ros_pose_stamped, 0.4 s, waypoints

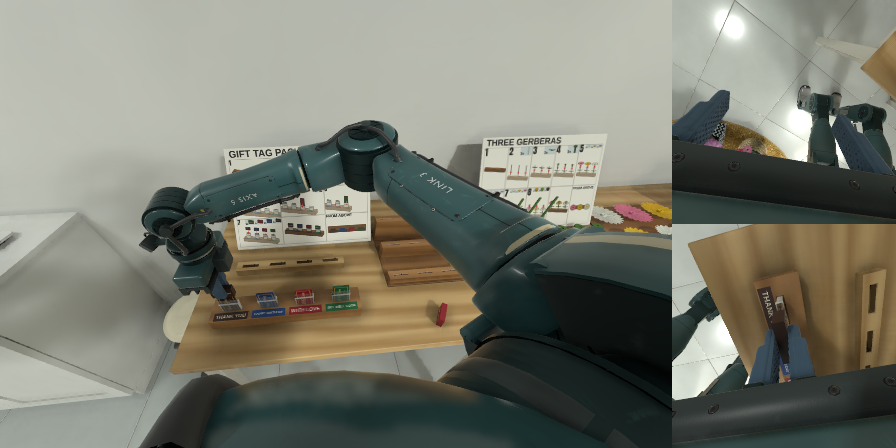R 444 52 114, 0 0 -100, 92 -38 0, 11. L 352 378 213, 0 0 -100, 0 -100 0, 110. Base. Head -28 42. Camera 103 -39 533, 65 -35 -67, -47 -88 0
right_pose: {position: {x: 0.4441, y: 0.0517, z: 0.1141}, orientation: {x: 0.831, y: 0.556, z: 0.002, w: 0.002}}
right_gripper: {position: 0.0109}
left_pose: {position: {x: 0.3517, y: 0.3782, z: 0.2129}, orientation: {x: 1.000, y: 0.000, z: 0.001, w: 0.001}}
left_gripper: {position: 0.1100}
base: {forward: 0.0000, left: 0.0000, turn_left: 0.000}
head: {pan: -0.490, tilt: 0.734}

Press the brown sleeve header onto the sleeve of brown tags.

right_pose: {position: {x: 0.4435, y: 0.0508, z: 0.1030}, orientation: {x: 0.831, y: 0.556, z: 0.001, w: 0.002}}
right_gripper: {position: 0.0000}
base: {forward: -0.0001, left: 0.0000, turn_left: 0.000}
